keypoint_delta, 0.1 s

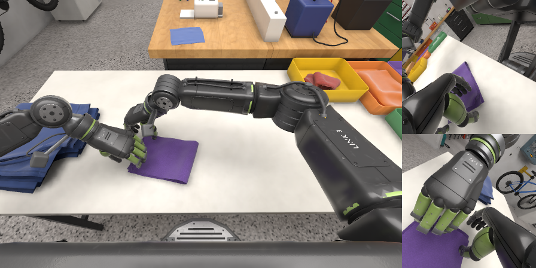R -190 469 322, -3 100 1, -98 -3 20, 52, tips 15 13 124, 21 80 125, 4 80 125, -13 80 121, -28 83 109. L -218 470 225, 1 100 4, -98 0 18, 50, tips 15 -14 124, 21 -79 125, 4 -79 125, -12 -79 122, -27 -82 110. Base. Head 0 55. Camera 510, 0 82 57, 100 0 0

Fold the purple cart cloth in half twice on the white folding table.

R501490502495500500504499499t500500500i500500499m500500500r500500500l500500500 L486496496514503508522493508t500500500i500500500m500500500r500500500l500500500 B500500500
